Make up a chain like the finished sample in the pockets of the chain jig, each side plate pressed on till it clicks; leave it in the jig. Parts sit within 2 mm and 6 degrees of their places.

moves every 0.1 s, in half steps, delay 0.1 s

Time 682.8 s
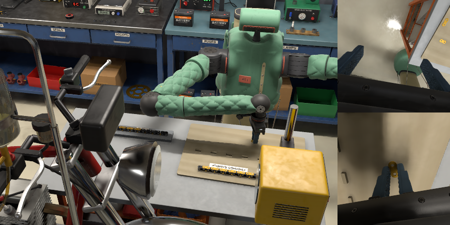C537 R596830626500600500491500600015e474793654 L700771602499600499401499513110e783769679

R421450514500506498500
R405480517500506500500
R398498518500506500500
R400498518500506500500e427508570
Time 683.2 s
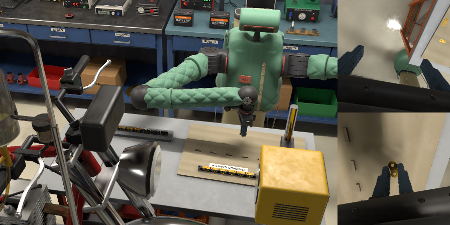C537 R579822629501600500495500600015e462789663 L700770602499600499401499513110e783769679

R400498520500506500500e432508573
R398498520500506502500e432508577
R400500518500506502500e438514576
R401496516500506500500e443514577
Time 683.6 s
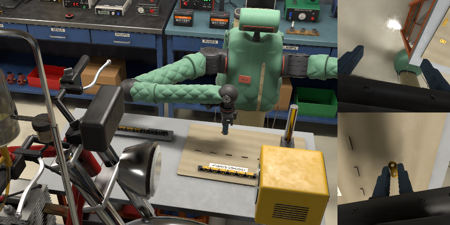C537 R559822632500600500499500600015e446791680 L700771602499600499401499513110e783770679

R400496518500506500500e442512583
R400496518500506500500e446510585
R400498518500506500500e454510583
R400498518500506500500e460510582
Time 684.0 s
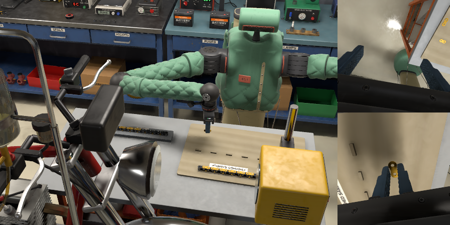C537 R538822635501600500504500600015e434792698 L700771602499600499401499513110e783769679

R402498518500506500500e464510582
R399496516500506500500e468508581
R399498516500506502500e470506581
R402496518500504502500
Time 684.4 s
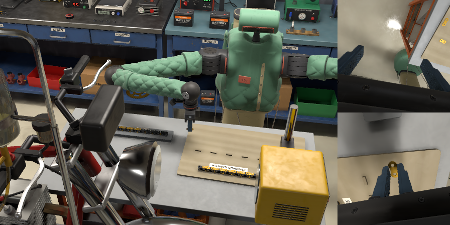C537 R520822638501600500507500600015e425794717 L700771602499600499401499513110e783770679

R400498520500506500500
R402496518500506500500
R402498518500506500500
R402498519500506502500e488502567
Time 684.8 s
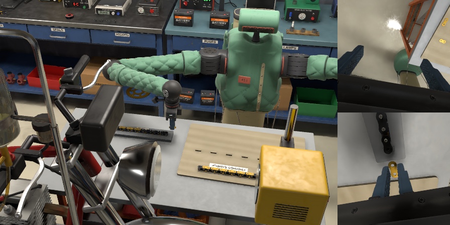C537 R496822642501600500512500599015e419796735 L700770602499600499401499513110e783770679

R404496519500506502500e489498565
R405498517500506500500
R415508515500504500500
R425516513500504502500
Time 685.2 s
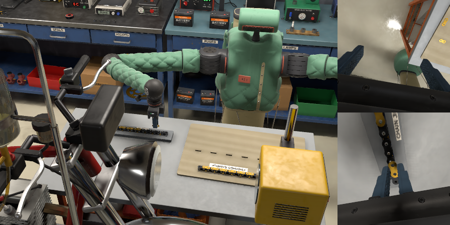C537 R476822645501600501516499599015e416796751 L700770602499600499401499513110e783770679

R445518510
R463516507498502500500
R483508505
hold
